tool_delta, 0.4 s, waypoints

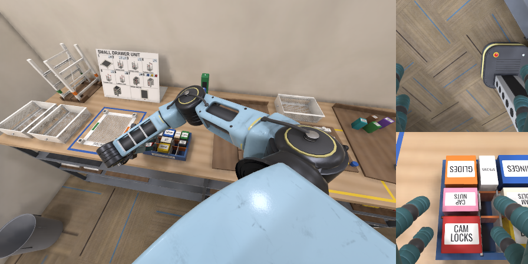R -246 538 355, 13 70 70, 98 0 -18, 63, tips 19 -40 131, 19 39 131, -19 39 131, -19 -40 131. L -533 257 -113, 0 100 0, 75 0 66, 112, tips 19 66 131, 19 -66 131, -19 -66 131, -19 66 131. Base. Head -41 53. Camera 1399, 0 80 60, 100 0 0

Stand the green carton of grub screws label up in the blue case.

R552581500489497511501t500500500i500500500m500499500r500500500 L500500500 B500500500 E501500
